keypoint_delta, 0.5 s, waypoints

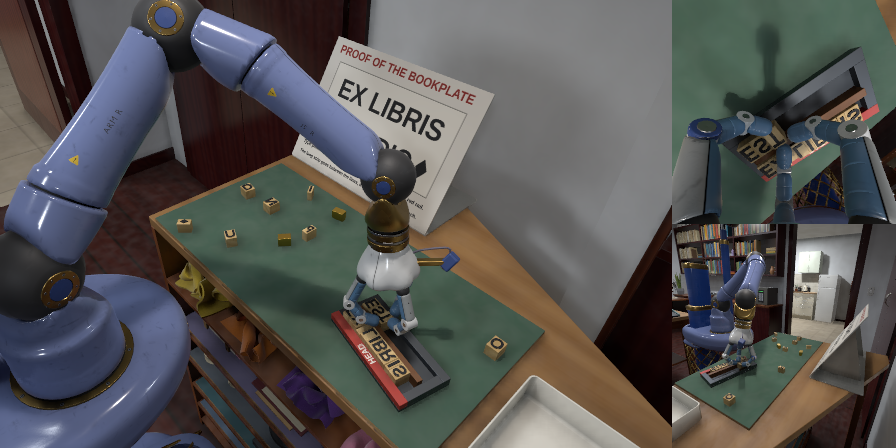R 104 604 513, 9 98 -16, -54 -9 -84, 23, tips 0 -23 133, 11 7 129, -19 11 133. Base. Camera 642, 2 62 78, 100 -4 0

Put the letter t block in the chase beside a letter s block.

R500488500504500507496498494t500496500i507503501m496502500 B500500500
